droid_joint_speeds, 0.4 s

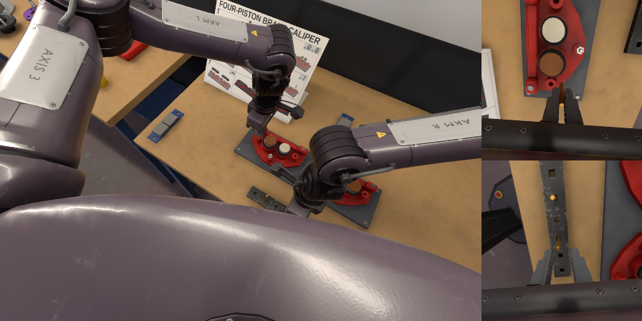R joints 93 33 -116 136 -71 -16 123, 264 -113 96, 0 0 -100, 92 -38 0, 26. L joints 98 10 -114 87 -68 9 54, 479 15 118, 0 0 -100, -92 38 0, 7. Torso joints 828. Base. Camera 116 11 657, 42 8 -90, 19 -98 0

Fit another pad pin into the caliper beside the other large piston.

[-0.03, -0.05, 0.00, 0.01, -0.01, -0.03, 0.06, 0.77, -0.05, -0.07, -0.05, -0.24, 0.04, 0.05, -0.15, 1.00, 0.000, 0.000, 0.000, 0.000]
